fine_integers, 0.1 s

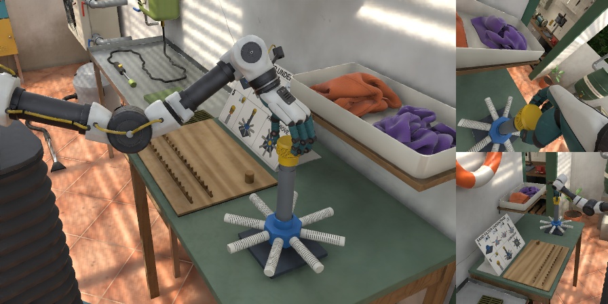R 531 -613 317, 2 1 -100, 26 -97 -1, 50, tips 15 13 124, 21 78 125, 5 79 125, -13 72 121, -28 74 109. Base. Camera -153 -1169 832, 56 64 -53, 75 -67 -1
53091,-61262,31662,-31037,-4047,-354,5001,1477,1329,12431,2057,7757,12516,485,7903,12533,-1279,7215,12122,-2764,7406,10917,0,0,0

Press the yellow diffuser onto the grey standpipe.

53099,-61289,31605,-31036,-4043,-360,3524,1559,3580,12036,1958,6371,12243,479,7065,12352,-1253,7026,12064,-2758,7392,10916,-2,-4,2
